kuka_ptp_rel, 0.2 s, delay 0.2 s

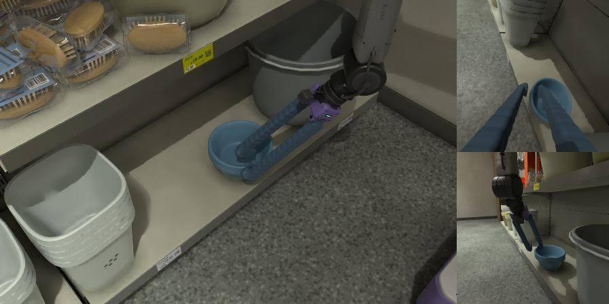R joints -5 88 93 143 37 -22, 817 215 263, 43 40 -81, 85 -48 22, 40. Torso joints 30. Camera 273 779 1200, 49 -44 -75, -68 -74 -1

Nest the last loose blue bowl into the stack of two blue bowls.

PTP_REL {A1 0.33, A2 -3.02, A3 6.21, A4 1.77, A5 2.70, A6 -2.54}
GRIP(79.9)
